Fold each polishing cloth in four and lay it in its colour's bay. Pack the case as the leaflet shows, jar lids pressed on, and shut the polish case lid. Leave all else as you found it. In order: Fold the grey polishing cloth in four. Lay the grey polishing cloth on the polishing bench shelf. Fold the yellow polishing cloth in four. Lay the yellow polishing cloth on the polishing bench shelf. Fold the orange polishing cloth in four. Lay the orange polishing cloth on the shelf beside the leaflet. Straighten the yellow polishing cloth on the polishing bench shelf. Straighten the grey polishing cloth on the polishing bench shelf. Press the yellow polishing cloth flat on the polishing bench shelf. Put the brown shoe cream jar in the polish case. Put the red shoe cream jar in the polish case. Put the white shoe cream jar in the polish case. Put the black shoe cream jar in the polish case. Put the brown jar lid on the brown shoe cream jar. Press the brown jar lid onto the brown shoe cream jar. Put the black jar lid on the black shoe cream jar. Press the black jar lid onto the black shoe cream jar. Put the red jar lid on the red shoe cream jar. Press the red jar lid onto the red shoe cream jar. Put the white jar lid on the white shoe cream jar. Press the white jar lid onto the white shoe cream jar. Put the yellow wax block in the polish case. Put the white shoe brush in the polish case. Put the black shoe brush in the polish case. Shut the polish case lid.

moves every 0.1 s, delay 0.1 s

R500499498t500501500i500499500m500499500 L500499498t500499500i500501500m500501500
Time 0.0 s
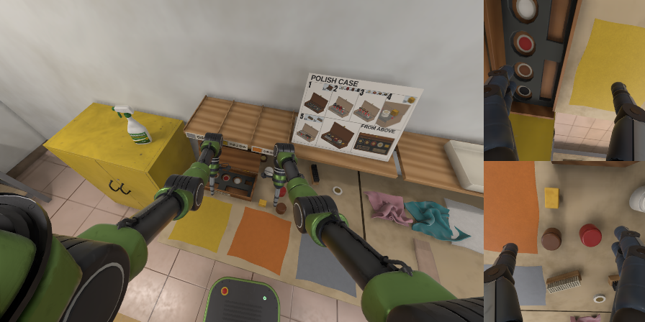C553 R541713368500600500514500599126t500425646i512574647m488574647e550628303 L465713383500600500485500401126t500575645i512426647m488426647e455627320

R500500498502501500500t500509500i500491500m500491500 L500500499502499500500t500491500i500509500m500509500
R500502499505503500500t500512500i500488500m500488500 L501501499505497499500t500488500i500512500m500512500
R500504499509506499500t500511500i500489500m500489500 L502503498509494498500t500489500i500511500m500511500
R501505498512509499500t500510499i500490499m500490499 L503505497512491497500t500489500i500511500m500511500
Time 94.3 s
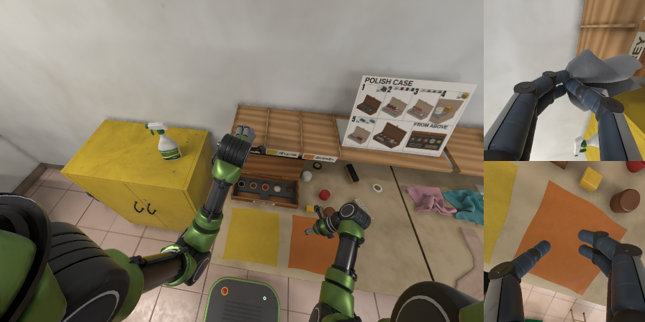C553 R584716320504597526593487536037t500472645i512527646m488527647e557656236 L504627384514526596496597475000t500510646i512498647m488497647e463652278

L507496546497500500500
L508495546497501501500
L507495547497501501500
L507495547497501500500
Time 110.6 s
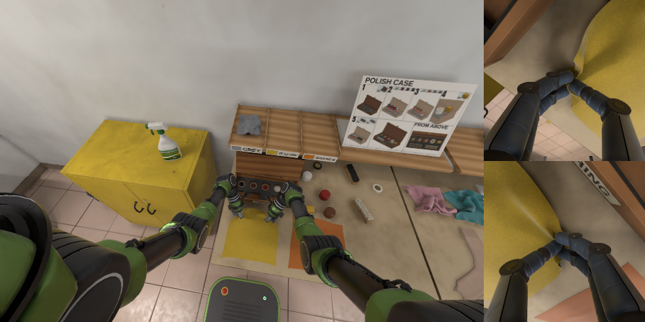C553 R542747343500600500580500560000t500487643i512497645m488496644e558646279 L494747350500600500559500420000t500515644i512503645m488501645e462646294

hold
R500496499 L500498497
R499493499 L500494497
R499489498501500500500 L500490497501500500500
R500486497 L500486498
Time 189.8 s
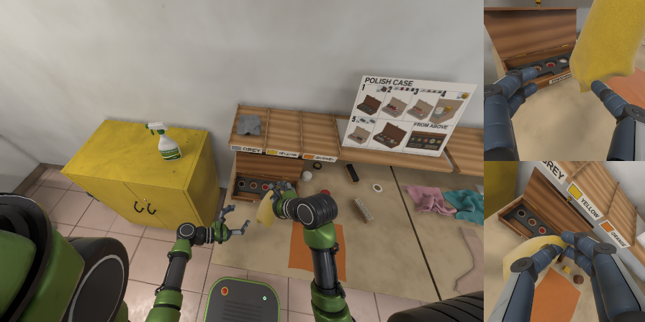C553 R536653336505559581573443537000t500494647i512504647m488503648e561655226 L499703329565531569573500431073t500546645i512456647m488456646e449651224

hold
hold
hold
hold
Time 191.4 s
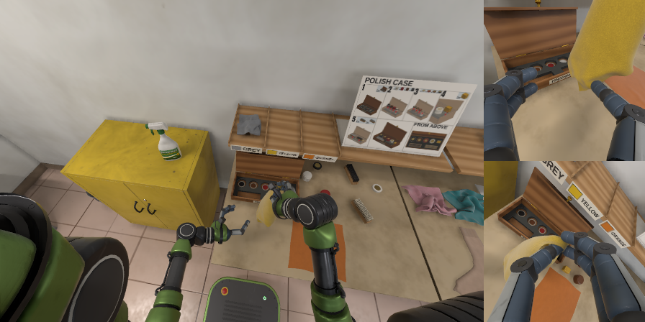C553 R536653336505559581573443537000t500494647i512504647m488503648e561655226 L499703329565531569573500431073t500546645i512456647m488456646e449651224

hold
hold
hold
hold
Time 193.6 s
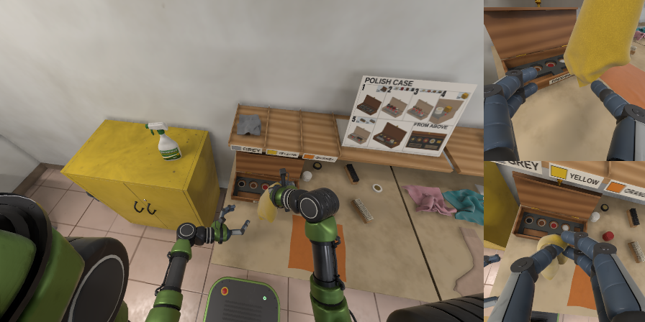C553 R537654338511573568598481504000t500494647i512504647m488503647e560656229 L499703329565531569573500431073t500546645i512456647m488456646e449651224

R502500502495516515500
R501500502495516514500
R501500502495516514500
R500500502495517513500
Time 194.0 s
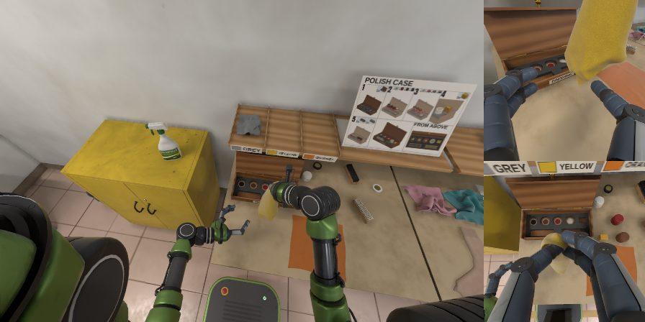C553 R538654339510578561599497487000t500494647i512504647m488503647e559656230 L499703329565531569573500431073t500546645i512456647m488456646e449651224

R500500502495518512500
R499500502494518511500
R499500502494518511500
R498500501494518510500
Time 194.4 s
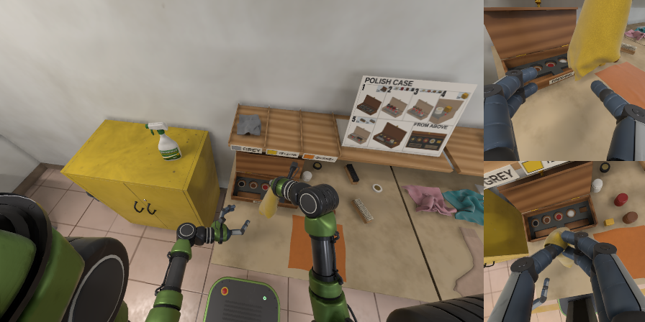C553 R538654340511584554594509468000t500494647i512504647m488503647e559656232 L499703329565531569573500431073t500546645i512456647m488456646e449651224

R498500501494519510500
R498499501493519510500
R498499501493519510500
R499500501493519509500
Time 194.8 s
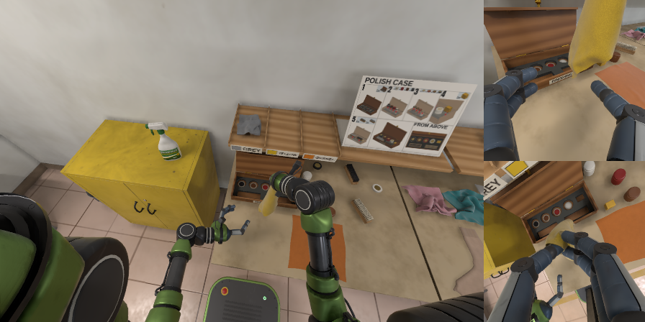C553 R537654341511589545584516448000t500494647i512504647m488503647e559656235 L499703329565531569573500431073t500546645i512456647m488456646e449651224

R499500501493519509500
R499500501493519509500
R498500501493519510500
R498500501494519510500
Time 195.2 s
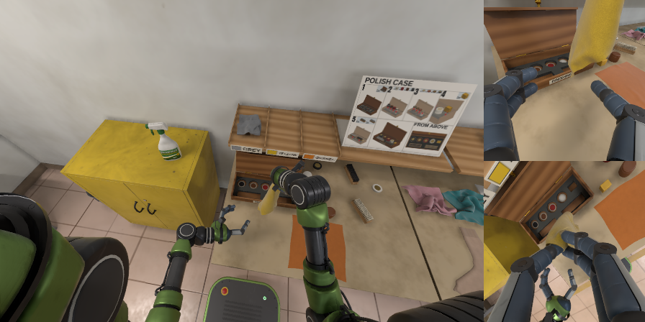C553 R537655341510593535569519430000t500494647i512504647m488503647e558656239 L499703329565531569573500431073t500546645i512456647m488456646e449651224

R498500501494519510500
R498500501493519509500
R498500501493519509500
R499500501494516508500
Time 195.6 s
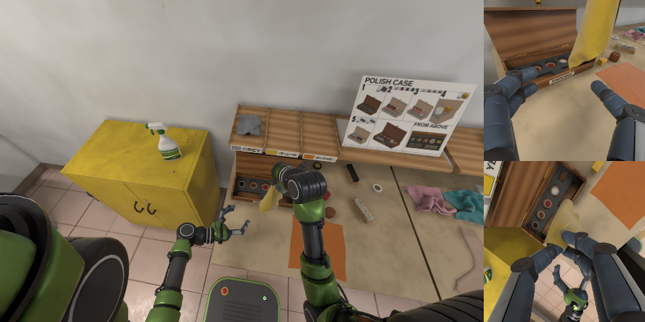C553 R536655341506596526551519416000t500494647i512504647m488502647e557656243 L499703329565531569573500431073t500546645i512456647m488456646e449651224

R499500500496512506500
R500499499498508504500
hold
hold
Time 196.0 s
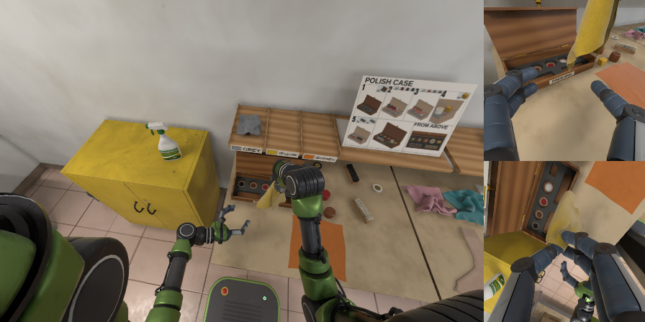C553 R536655342503598521538518409000t500494647i512504647m488502647e556656246 L499703329565531569573500431073t500546645i512456647m488456646e449651223

R500499499
hold
hold
hold
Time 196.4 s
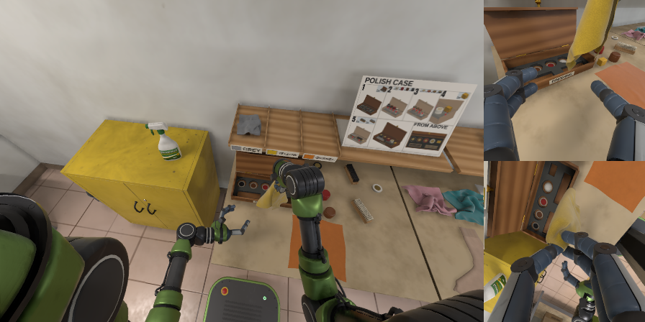C553 R536655342503598521537518409000t500494647i512504647m488502647e556656246 L499703329565531569573500431073t500546645i512456647m488456646e449651224

hold
hold
hold
hold
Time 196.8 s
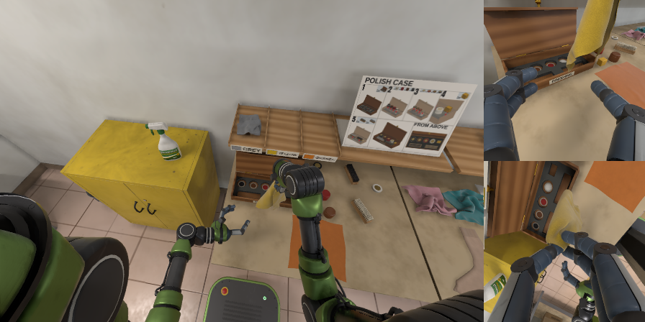C553 R536655342503598521537518409000t500494647i512504647m488502647e556656246 L499703329565531569573500431073t500546645i512456647m488456646e449651223

hold
hold
hold
hold
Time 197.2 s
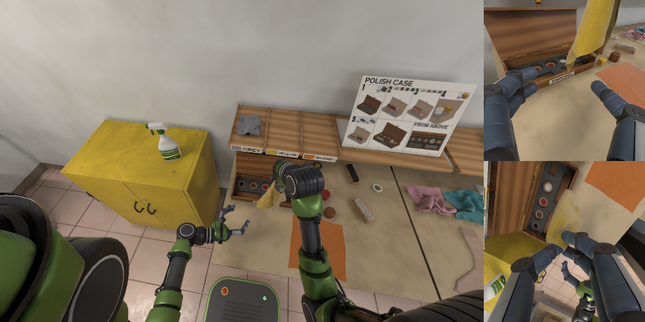C553 R536655342503598521537518409000t500494647i512504647m488502647e556656246 L499703329565531569573500431073t500546645i512456647m488456646e449651224

hold
hold
hold
hold
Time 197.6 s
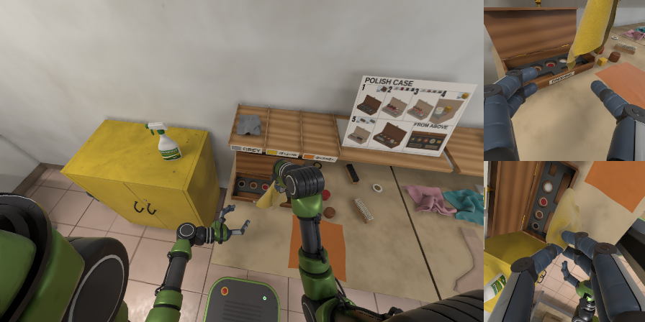C553 R536655342503598521537518409000t500494647i512504647m488502647e556656246 L499703329565531569573500431073t500546645i512456647m488456646e449651224

hold
L506502498502501498500t500491500i500508500m500509500
L512504497504503495500t500488500i500512500m500512500
L520506495507504493500t500488500i500512500m500512500
L526507494508505491500t500488500i500512500m500512500
L530509492509506490500t500499500i500501500m500501500
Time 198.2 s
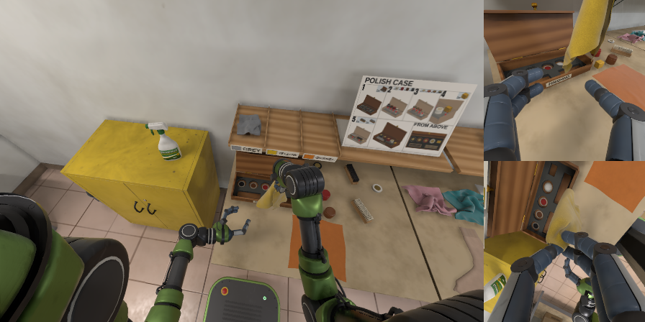C553 R536655342503598521537518409000t500494647i512504647m488502647e556656246 L501704329567527569571500430057t500537645i512463647m488463647e448652225

L531510492510507489500t500495499i500504499m500504499
L531511492510507489500t500495500i500505500m500505500
L531510495509506490500t500495500i500505500m500505500
L531510497508506491500t500496500i500504500m500504500
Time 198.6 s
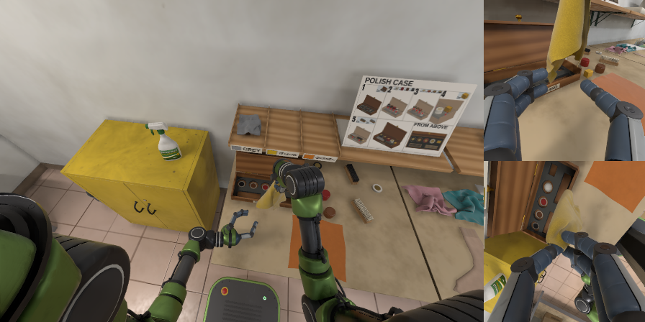C553 R536655342503598521537518409000t500494647i512504647m488502647e556656246 L512707326575510565566500425042t500529645i512471646m488471646e445654232

L531509500507505492500i500501500m500501500
L530507504505504494500t500495499i500504499m500503499
L530506508504503496500t500499500i500501500m500501500
L529504512503503497500t500497499i500503499m500503499
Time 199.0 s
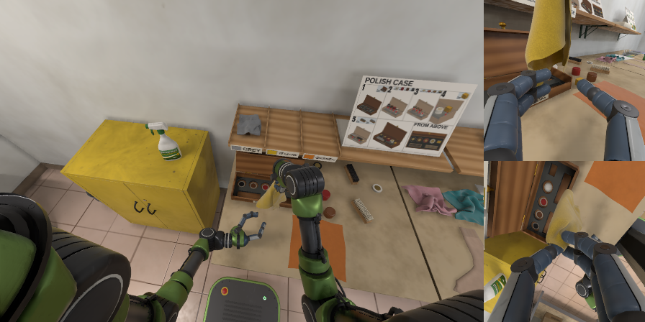C553 R536655342503598521537518409000t500494647i512504647m488502647e556656246 L522710327579498562562500421034t500525645i512474646m488474646e446656243

L528503514502502498500t500502501i500500501m500500501
L524502513
L519501510501501499500
L512501506
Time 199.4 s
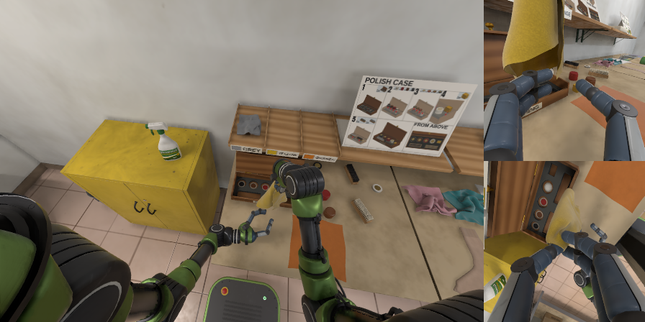C553 R536655342503598521537518409000t500494647i512504647m488502647e556656246 L531711331580494560560500420032t500525645i512476647m488475646e449656254

hold
hold
hold
hold
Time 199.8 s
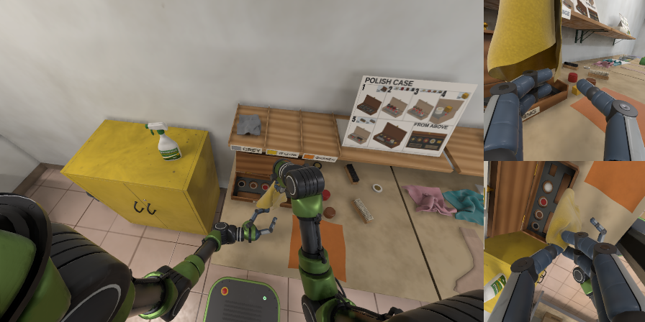C553 R536655341503598521537518409000t500494647i512504647m488502647e556656246 L534711332580493559559500420033t500526646i512476647m488475647e451656257

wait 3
L500499501
L500498504
L501498507
L503497509
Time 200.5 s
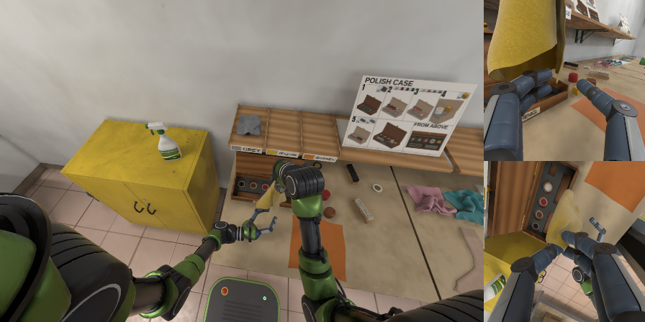C553 R536655341503598521537518409000t500494647i512504647m488502647e556656246 L534711333580493559559500420033t500526646i512476647m488475647e451656258

L506498509
L508498507
L509499506
L510499506
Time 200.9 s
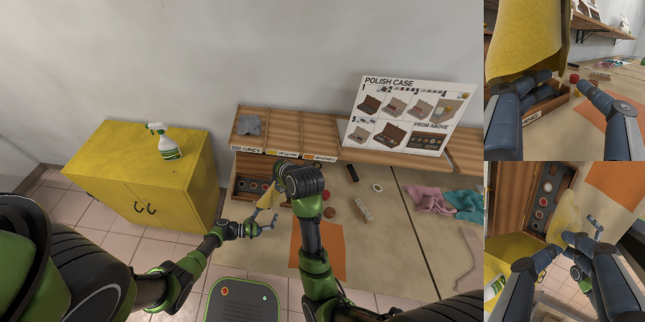C553 R536655341503598521537518409000t500494647i512504647m488502647e556656246 L536711336580493559559500420033t500526646i512476647m488475647e453656260

L510499506
L510499506
L509498505
L506498504
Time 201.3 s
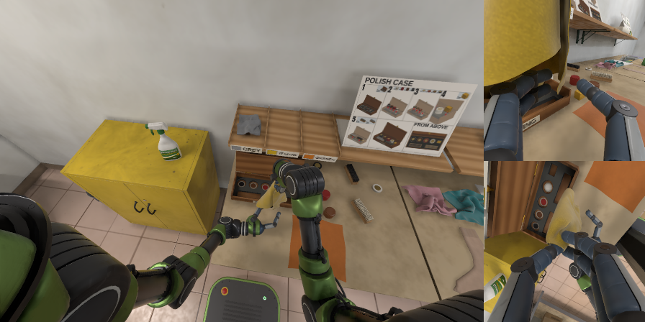C553 R536655341503598521537518409000t500494647i512504647m488502647e556656246 L539711339580493559559500420033t500526646i512476647m488475647e454655264

hold
L501499501
hold
hold
hold
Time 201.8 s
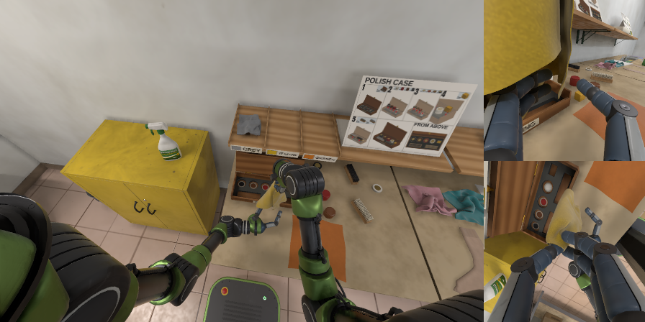C553 R536655341503598521537518409000t500494647i512504647m488502647e556656246 L540710340580493559559500420033t500526646i512476647m488475647e455655265

Lt500495500i500506500m500506500
hold
Lt500495500i500506500
Lt500495500i500506500m500506500
Lt500495500i500506500m500506500
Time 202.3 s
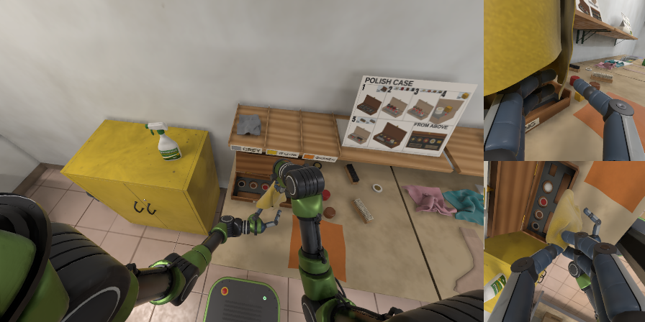C553 R536655341503598521537518409000t500494647i512504647m488502647e556656246 L540710340580493559559500420023t500521646i512481647m488480647e455655265

Lt500495500i500506500m500506500
Lt500495500i500506500m500506500
Lt500495500i500506500m500506500
Lt500495500i500506500m500506500
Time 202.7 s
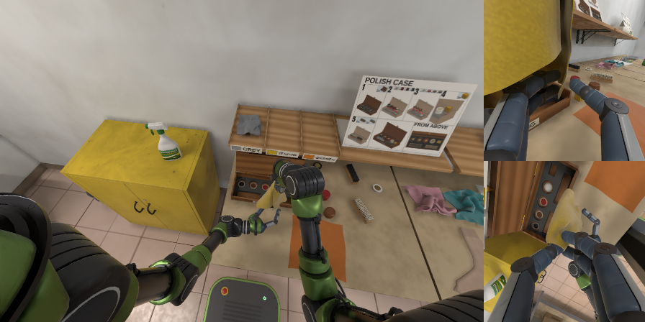C553 R536655341503598521537518409000t500494647i512504647m488502647e556656246 L540710340580493559559500420010t500515646i512488647m488487647e455655265

Lt500495500i500506500m500506500
Lt500495500i500506500m500506500
Lt500495500
Lt500495500i500506500m500506500
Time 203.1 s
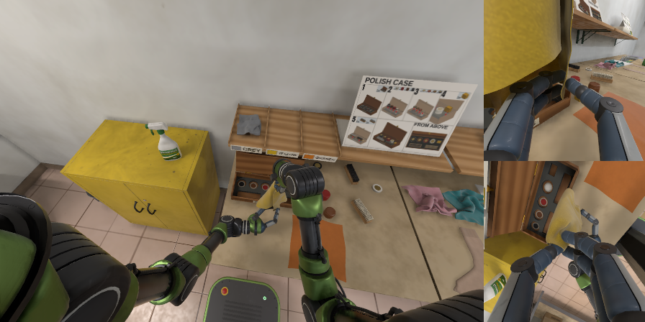C553 R536655341503598521537518409000t500494647i512504647m488502647e556656246 L540710340580493559559500420000t500509646i512494647m488494647e455655265

Lt500495500i500505499m500506499
Lt500494499m500505499
Lt500495498i500505498
Lt500491496i500508497m500507497
Lt500489494i500511495m500510495
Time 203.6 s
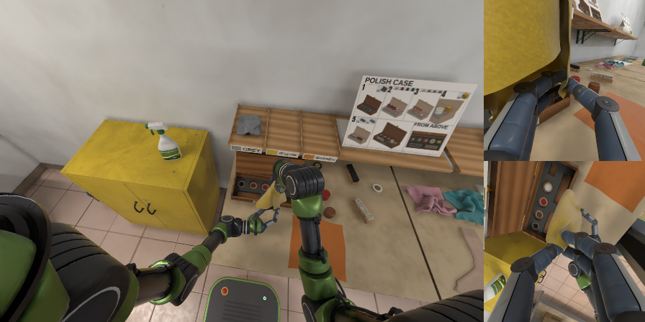C553 R536655341503598521537518409000t500494647i512504647m488502647e556656246 L540710340580493559559500420000t500507647i512496648m488496648e455655265

hold
Lt500489495
Lm500509496
hold
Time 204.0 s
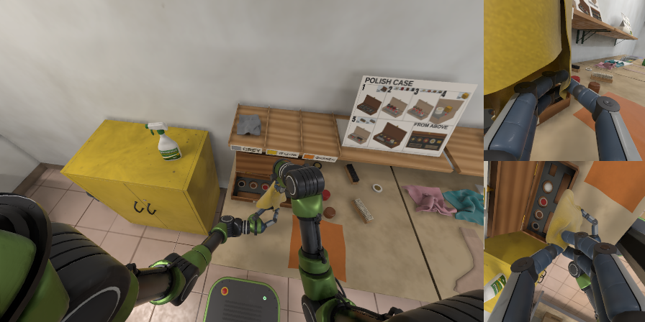C553 R536655341503598521537518409000t500494647i512504647m488502647e556656246 L540710340580493559559500420000t500507646i512497648m488497647e455655265

hold
hold
hold
hold
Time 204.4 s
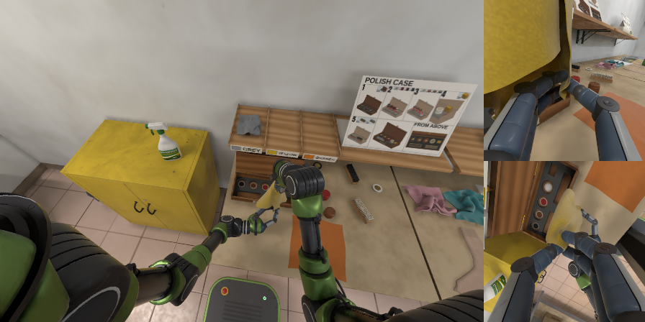C553 R536655341503598521537518409000t500494647i512504647m488502647e556656246 L540710340580493559559500420000t500507646i512497648m488497647e455655265

hold
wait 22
R500501498501497499500 L497498496500499501500
R500502498502493497500 L493496493
R501503499504489496500 L489494489499498502500
